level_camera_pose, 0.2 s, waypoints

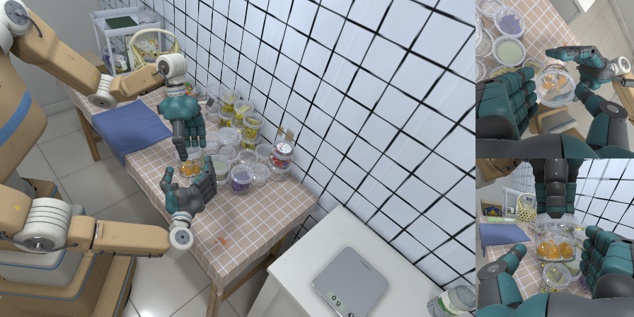R -63 792 659, 2 0 100, 97 -25 -2, 119, tips 0 -73 180, 43 71 184, 14 71 184, -14 71 184, -43 71 184. L -79 724 708, 23 88 -42, -13 -40 -91, 80, tips 0 56 180, 43 -51 184, 14 -51 184, -14 -51 184, -43 -51 184. Camera 990, 9 73 68, 99 -13 0
R484698415502500600597475498119t500500500i500500500m500500500r500500500l500500500 L480681427523588458487460409080t500500500i500500500m500500500r500500500l500500500

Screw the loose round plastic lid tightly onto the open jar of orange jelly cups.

R484698413502500600597475498120t500499500i500501500l500501500 L480680427523588458487460409066t500475497i500512499m500512499r500512499l500512499
